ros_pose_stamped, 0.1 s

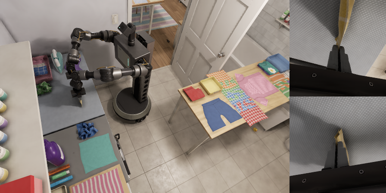R 616 -117 958, 9 -2 -100, -98 19 -9, 2. L 657 91 958, 9 -2 -100, -98 19 -9, 2. Base. Camera 767 1013 2238, -40 -40 -83, -80 60 9
right_pose: {position: {x: 0.6160, y: -0.1174, z: 0.9582}, orientation: {x: -0.636, y: 0.770, z: -0.036, w: 0.028}}
right_gripper: {position: 0.0022}
left_pose: {position: {x: 0.6570, y: 0.0909, z: 0.9583}, orientation: {x: -0.636, y: 0.770, z: -0.036, w: 0.029}}
left_gripper: {position: 0.0022}
base: {forward: 0.0000, left: 0.0000, turn_left: 0.000}

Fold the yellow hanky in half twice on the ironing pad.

right_pose: {position: {x: 0.6346, y: -0.1003, z: 0.9619}, orientation: {x: -0.625, y: 0.777, z: -0.056, w: 0.044}}
right_gripper: {position: 0.0030}
left_pose: {position: {x: 0.6806, y: 0.1080, z: 0.9620}, orientation: {x: -0.625, y: 0.777, z: -0.057, w: 0.046}}
left_gripper: {position: 0.0031}
base: {forward: -0.0002, left: 0.0000, turn_left: 0.000}
